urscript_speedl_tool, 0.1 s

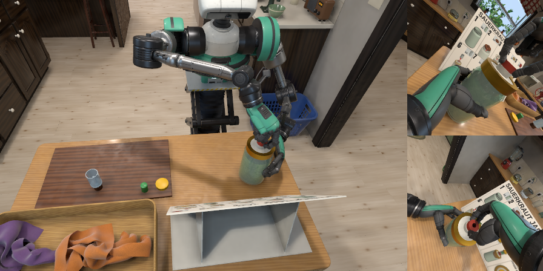R 217 564 522, 1 100 -1, 72 -2 -70, 22, tips 15 28 124, 25 64 125, 6 65 124, -10 43 56, -22 42 51. L 224 670 525, -89 20 -41, -42 1 91, 93, tips 14 8 124, 20 -101 126, 4 -99 126, -13 -98 123, -28 -94 107. Base. Camera 760, 4 73 69, 100 -5 0

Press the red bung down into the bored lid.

speedl(in_tool([0.000, 0.000, -0.025, 0.00, 0.00, 0.00]), a=5) # right
rq_move(236) # right
set_thumb([0.000, 0.000, 0.000]) # right
set_index([0.000, 0.000, 0.000]) # right
set_middle([0.000, 0.000, 0.000]) # right
set_ring([0.000, 0.000, 0.000]) # right
set_little([0.000, 0.000, 0.000]) # right
speedl(in_tool([0.000, 0.000, 0.000, 0.00, 0.00, 0.00]), a=5) # left
rq_move(48) # left
set_thumb([0.000, 0.000, 0.000]) # left
set_index([0.000, 0.000, 0.000]) # left
set_middle([0.000, 0.000, 0.000]) # left
set_ring([0.000, 0.000, 0.000]) # left
set_little([0.000, 0.000, 0.000]) # left
set_base([0.000, 0.000, 0.00])
